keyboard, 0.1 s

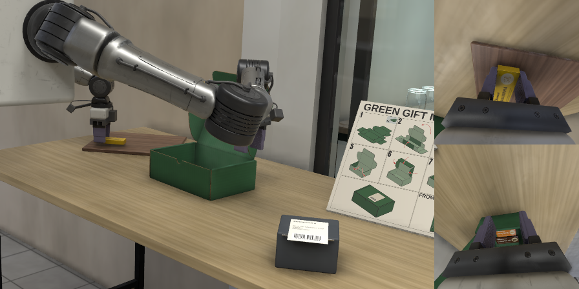R 94 371 1531, 0 100 0, -72 0 -69, 46. L -359 497 2073, 0 100 0, 12 0 99, 35. Base. Camera 532, 1 24 97, 100 -4 0

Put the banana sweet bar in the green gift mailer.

L> r20 q1 x5
